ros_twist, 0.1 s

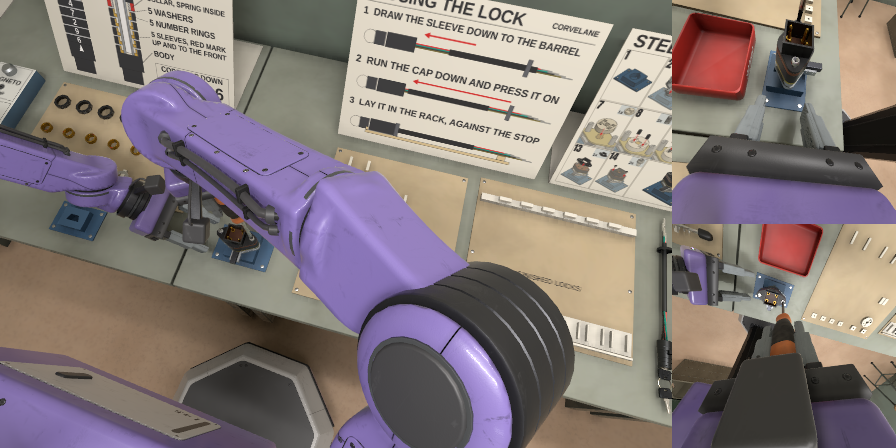R 400 13 233, 3 0 -100, 55 -84 2, 30. L 391 112 34, 6 -76 -64, -100 -8 0, 50. Base. Camera 218 -217 787, 34 13 -93, 34 -94 0

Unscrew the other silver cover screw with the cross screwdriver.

right_twist: {linear: {x: 0.001, y: 0.004, z: 0.001}, angular: {x: -0.01, y: 0.03, z: 2.25}}
right_gripper: {position: 0.000}
left_twist: {linear: {x: 0.000, y: 0.000, z: 0.000}, angular: {x: 0.00, y: 0.00, z: 0.00}}
left_gripper: {position: 0.050}
cmd_vel: {linear: {x: 0.000, y: 0.000}, angular: {z: 0.00}}
